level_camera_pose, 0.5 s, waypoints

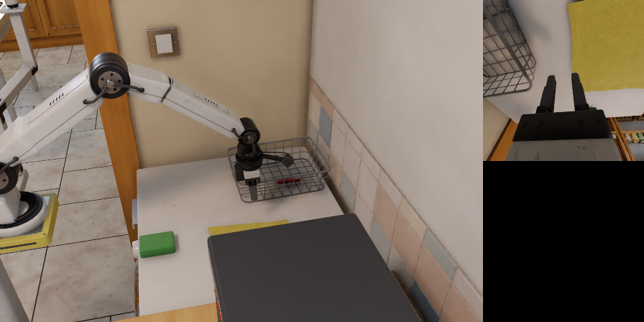R 6 763 963, 7 100 4, 12 3 -99, 24. Camera 864, -2 57 82, 100 3 0
R502691491507600504512503401024

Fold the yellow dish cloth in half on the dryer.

R497703484500600500511500401024
